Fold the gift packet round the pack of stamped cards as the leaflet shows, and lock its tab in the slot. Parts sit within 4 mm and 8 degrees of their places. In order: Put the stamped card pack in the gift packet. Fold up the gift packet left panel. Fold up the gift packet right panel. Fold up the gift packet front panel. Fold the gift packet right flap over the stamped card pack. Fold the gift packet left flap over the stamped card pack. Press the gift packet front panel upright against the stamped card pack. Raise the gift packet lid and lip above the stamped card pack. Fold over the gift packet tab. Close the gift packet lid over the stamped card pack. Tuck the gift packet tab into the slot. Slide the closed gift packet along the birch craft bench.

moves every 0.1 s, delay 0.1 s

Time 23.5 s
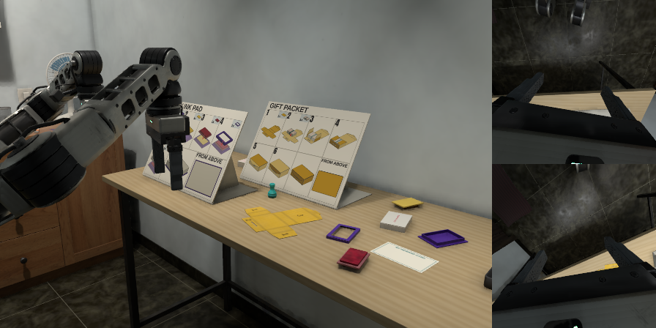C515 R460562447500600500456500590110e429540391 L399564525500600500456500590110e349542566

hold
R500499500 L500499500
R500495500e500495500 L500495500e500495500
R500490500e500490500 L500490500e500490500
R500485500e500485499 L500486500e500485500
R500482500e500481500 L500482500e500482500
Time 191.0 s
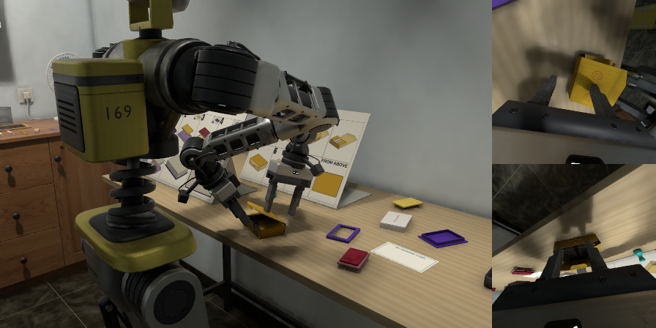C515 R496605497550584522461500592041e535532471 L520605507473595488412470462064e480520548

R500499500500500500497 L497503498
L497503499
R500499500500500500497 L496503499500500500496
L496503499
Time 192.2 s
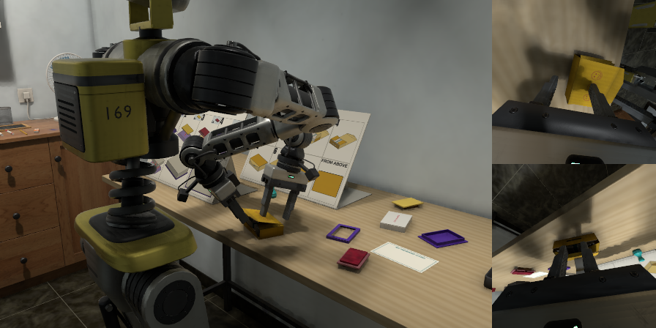C515 R496604497549584522460500592026e535532471 L517607506473595488412470462059e479520549

R500499501500500500497 L498502499
hold
R501499500500500500496
R500500500
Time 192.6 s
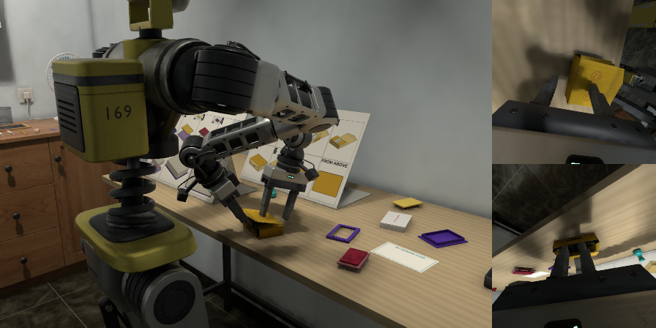C515 R496604497549584521461500592016e535532471 L516607506473595488412470462059e479520549

R498501499499500501500
R496501498499499503500
R494500496498499504500
R494500496498499504500
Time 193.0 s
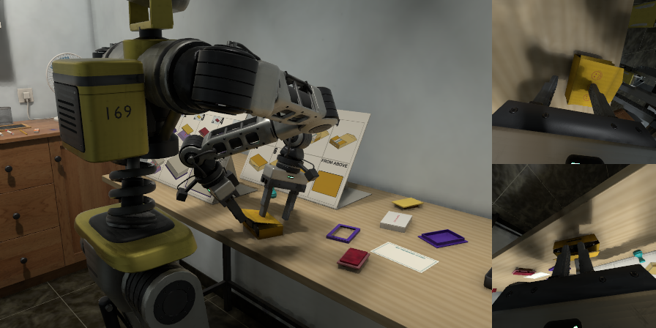C515 R495604497547586520460500592016e535532471 L516607506473595488412470462059e479521549

R493499497498500504500
R494498498499500504500
hold
R499500499
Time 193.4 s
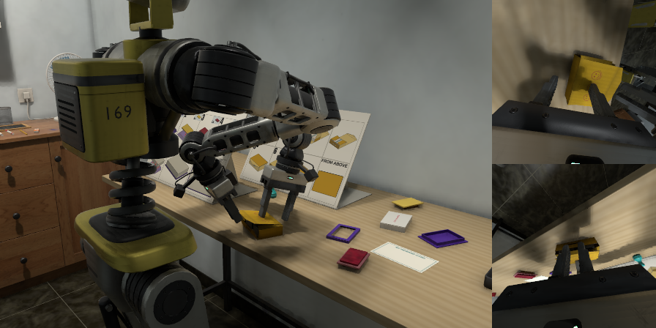C515 R493604496543589519460500592016e536532470 L516608506473595488412470462060e479521549

hold
hold
R500498500 L499501499
R500497500500501499500 L498501498500501499496
R501496500 L497501497
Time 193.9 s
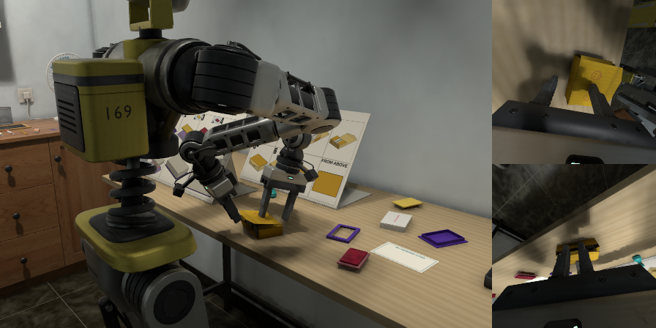C515 R492603495542589519460500592016e536532470 L516608506473595488412470462060e479521549

R500496501500501498500 L496500498
R500496501500501498500 L496500498
R500497501501501498500 L497500498500500500496
R502497501501501498500 L497501498
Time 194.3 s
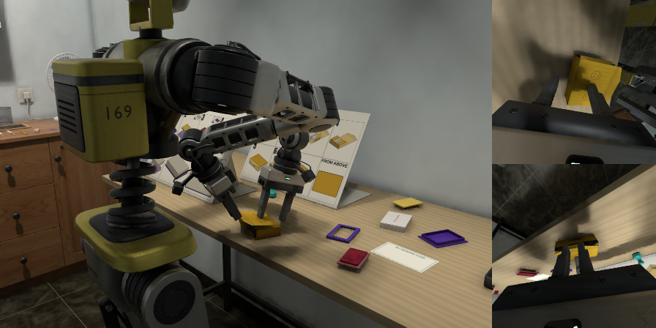C515 R492601496545588518462501592016e535532471 L514608505473596488412471463051e479520550

R503498501501501498500 L496500498
R503499502501500498500 L495500499
R503500502501500498500 L497500499500500500497
R504500502501500497500 L497500499
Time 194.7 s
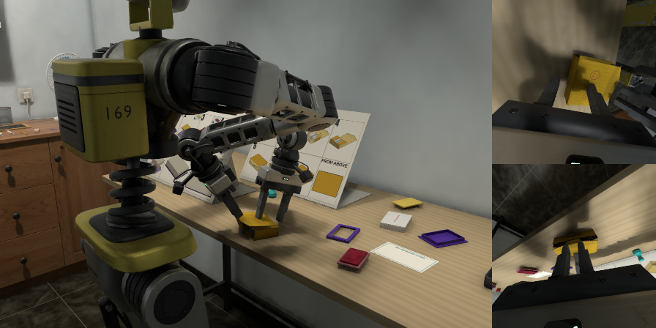C515 R493601496547586519462500593016e535531472 L512608504473596488412471463048e478520550

R505501501 L497500499
R505501501500500498500
R504501502500500498500 L499500500
R503501502501500498500
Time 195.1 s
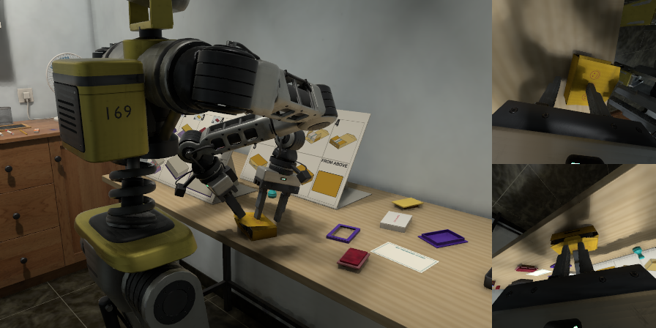C515 R495601497550584520463501593016e534531472 L512608504473596488412471463049e478520550

R503501501
hold
hold
hold
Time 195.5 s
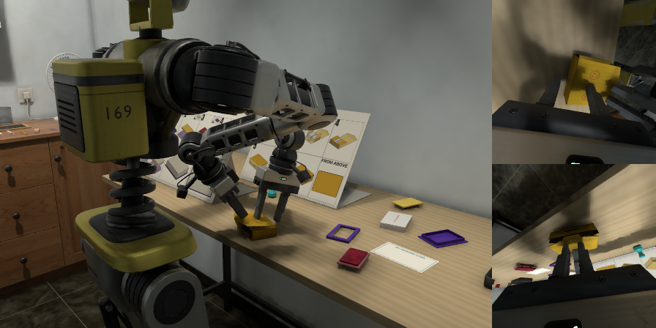C515 R496601497551583520463501593016e534531472 L512608504473596488412471463049e478520550

R498500500
R497500499500500501500
R496501499499500502500
R496501499499501503500
R496501499499501503500
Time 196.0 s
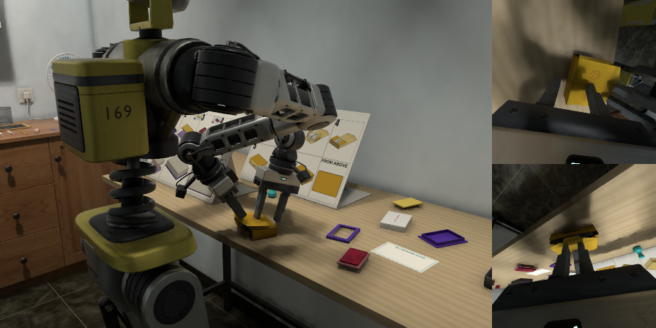C515 R495601497550584520463500593016e534531472 L512608504473596488412471463049e478520550

R496502498499501503500
R497503498
R498504499500500501500
R498505499
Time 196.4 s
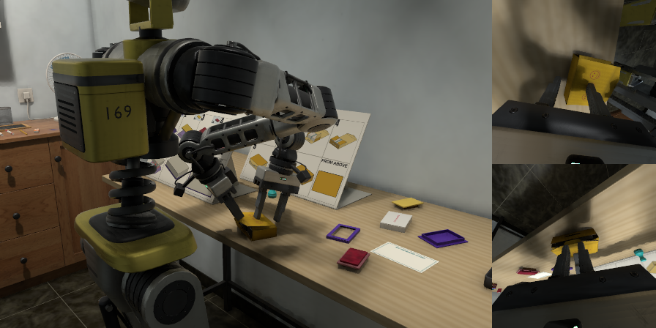C515 R494602496547586518464500593016e534532471 L512608504473596488412471463049e478520550

R499505499e499506498
R499505500
R500505500
R500505500
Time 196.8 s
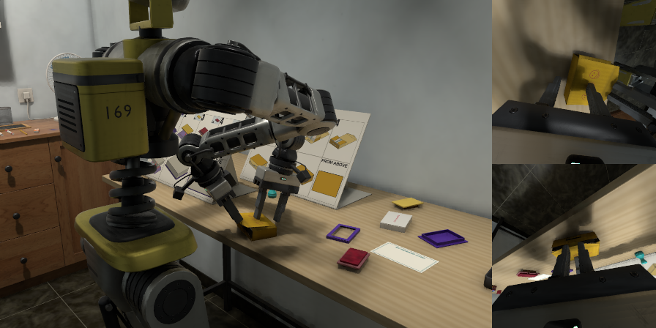C515 R493605496547586518464500593016e534534471 L512608504473596488412471463049e478520550

R500505500
R500505500
R500504500
R500504500
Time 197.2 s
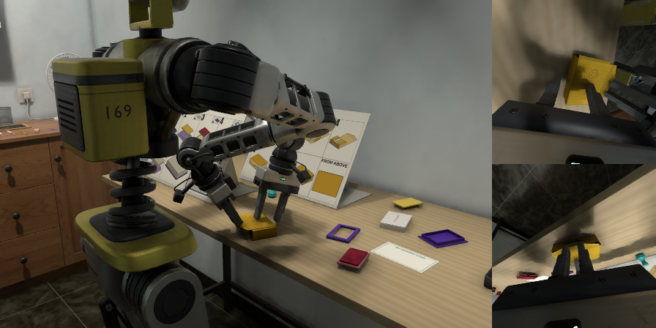C515 R493607496547586518464500593016e534535471 L512608504473596488412471463049e478520550

R500503500
R500502500
hold
hold
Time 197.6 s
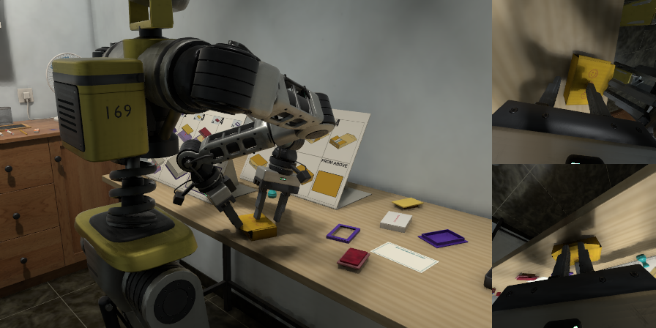C515 R493608496547586519464500593016e533535471 L512608504473596488412471463049e478520550

hold
L499500499
L498500499500501500500
L497500498
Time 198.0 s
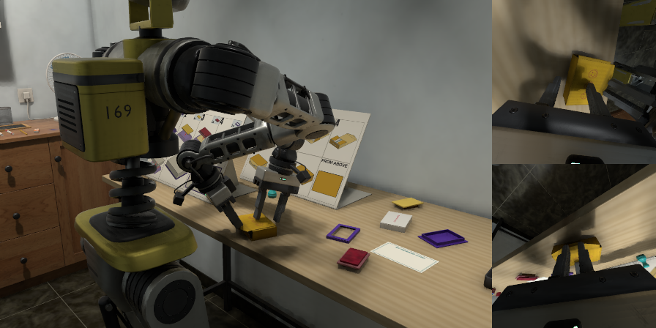C515 R493608496547586519464500593016e533535471 L511608503473596489411471464049e478520550

L496500498500501500500
L495500498
L495500498500501500500
L496500498
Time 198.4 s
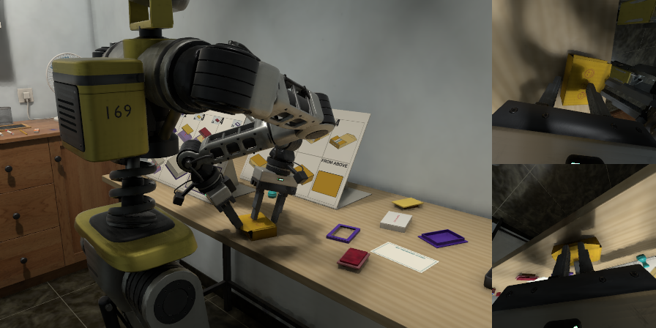C515 R493608496547586519464500593016e533535471 L509608502473596489411471465049e478519551

L496501497501501500500
hold
L499500499
hold
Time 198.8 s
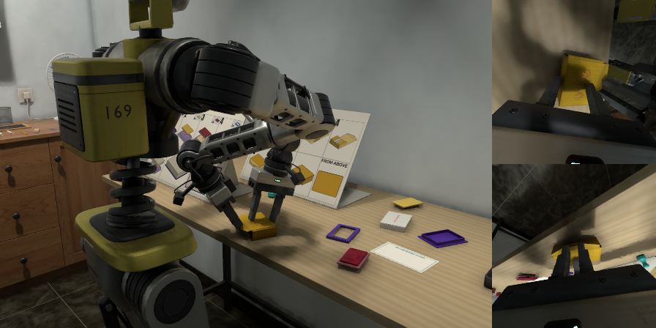C515 R493608496547586519464500593016e533535471 L508608502473596490411471466049e478519550

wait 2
R500501500
R500502500
hold
R500502500
